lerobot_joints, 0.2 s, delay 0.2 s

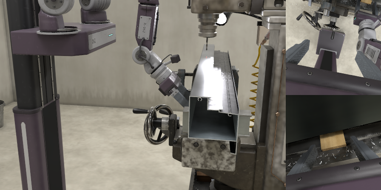R joints -15 70 117 13 -52 3, 520 -117 950, 71 0 -70, -1 -100 -1, 80. L joints -30 10 101 0 69 30, 344 23 1278, 0 0 -100, 0 -100 0, 110. Torso joints 855. Camera 581 -1287 1326, -20 94 -27, 98 20 -1
{"right_j1.pos": -14.6, "right_j2.pos": 70.1, "right_j3.pos": 117.1, "right_j4.pos": 13.3, "right_j5.pos": -52.4, "right_j6.pos": 3.0, "right_grip.pos": 72, "left_j1.pos": -30.1, "left_j2.pos": 9.6, "left_j3.pos": 101.4, "left_j4.pos": 0.0, "left_j5.pos": 69.2, "left_j6.pos": 30.1, "left_grip.pos": 100, "t1.pos": 855.0}

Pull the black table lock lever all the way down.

{"right_j1.pos": -15.4, "right_j2.pos": 67.3, "right_j3.pos": 124.8, "right_j4.pos": 13.2, "right_j5.pos": -53.5, "right_j6.pos": 4.4, "right_grip.pos": 72, "left_j1.pos": -30.1, "left_j2.pos": 9.7, "left_j3.pos": 101.3, "left_j4.pos": 0.0, "left_j5.pos": 69.1, "left_j6.pos": 30.0, "left_grip.pos": 100, "t1.pos": 855.0}
